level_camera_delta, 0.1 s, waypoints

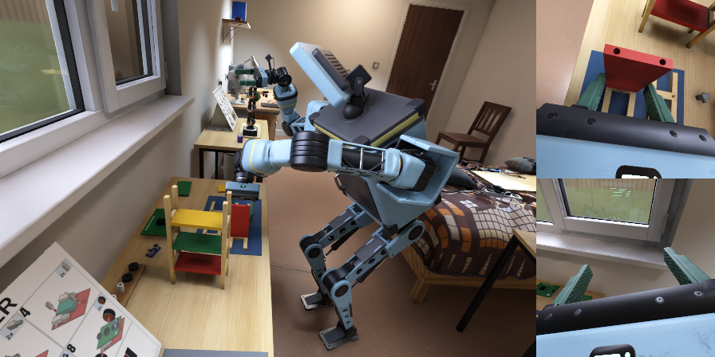R -117 140 1310, -97 7 -24, -25 -28 93, 110. L -42 514 727, 1 70 -71, -100 0 -1, 59. Base. Camera 581, 4 44 90, 100 -10 0

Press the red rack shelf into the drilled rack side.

R500500500 L500496500501500501490 B500500500
